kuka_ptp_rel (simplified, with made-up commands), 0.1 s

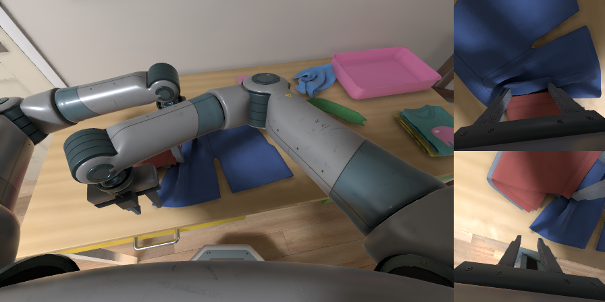R joints 74 -17 -92 108 76 -97 106, 292 214 826, 0 0 -100, 33 -94 0, 44. L joints 67 37 -78 117 72 -97 -17, 513 150 792, 0 0 -100, -100 7 0, 100. Torso joints 646. Base. Head 0 57. Camera 125 2 1358, 54 0 -84, 0 -100 0

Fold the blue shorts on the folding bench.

L: PTP_REL {A1 -0.12, A2 0.67, A3 0.23, A4 -0.01, A5 0.10, A6 0.21, A7 0.13}
